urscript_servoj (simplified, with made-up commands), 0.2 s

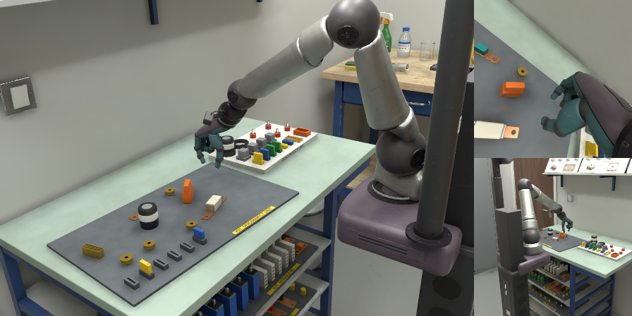R joints -63 28 -55 110 32 20 -6, 539 136 101, 0 0 -100, 100 -3 0, 23, tips 16 20 124, 15 74 125, 7 44 74, -10 40 66, -21 39 60. Torso joints 657. Base. Camera -256 1037 654, 56 -72 -41, -80 -60 -4
servoj([-1.1075, 0.4853, -0.9642, 1.9188, 0.5544, 0.3430, -0.1098])
rq_move(193)
set_thumb([0.016, 0.020, 0.124])
set_index([0.015, 0.074, 0.125])
set_middle([0.007, 0.044, 0.074])
set_ring([-0.010, 0.040, 0.066])
set_little([-0.021, 0.039, 0.060])
set_torso([0.657])
set_base([0.000, 0.000, 0.0000])

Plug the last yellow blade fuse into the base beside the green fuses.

servoj([-1.3283, 0.6121, -1.0880, 1.8576, 0.5717, 0.4186, 0.0687])
rq_move(194)
set_middle([0.007, 0.043, 0.073])
